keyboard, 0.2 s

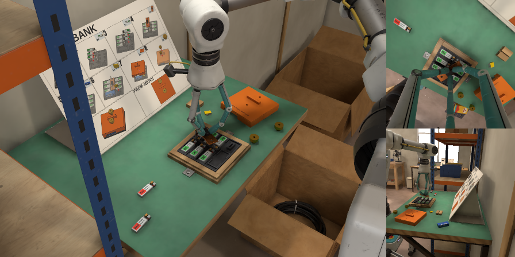R 26 658 742, 1 100 0, 57 0 82, 12, tips 0 -11 199, 12 5 199, -12 6 199. Camera 1582, 0 66 75, 100 1 0

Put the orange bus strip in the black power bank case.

> a1 f1 q5 x12
